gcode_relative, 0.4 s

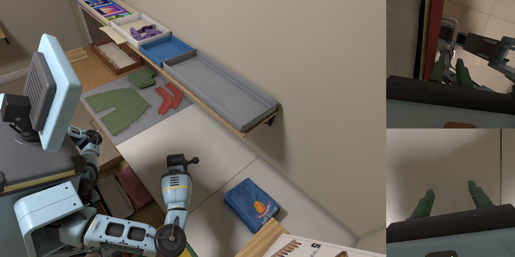R 526 -251 853, 21 7 -98, 1 -100 -7, 70. L 105 -74 737, -11 -14 -98, -99 0 11, 23. Base. Camera 201 -669 1831, 44 49 -75, 77 -64 3

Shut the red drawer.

T2 G91 G1 X-1.6 Y-1.8 Z-10.1 A-0.1 B-0.5 C0.0 S23.1
